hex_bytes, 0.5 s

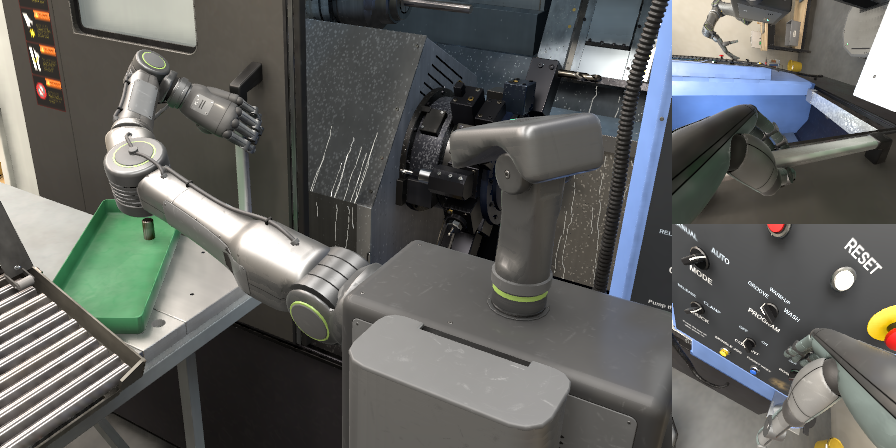R 669 463 765, 0 100 0, 55 0 84, 114, tips 18 -13 147, 25 124 148, 5 125 149, -15 125 145, -33 123 122. L -190 578 1517, 51 67 54, -73 0 68, 12, tips 15 -35 148, 24 -72 148, 5 -59 146, -15 -67 145, -33 -68 129. Camera 1754, 0 45 89, 100 0 0

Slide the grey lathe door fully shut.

8038018008008007FE0008008008008008008008008008008008008008008008007AC5A985799880997FFF28297F87FC80180C800800800800800800800800800800
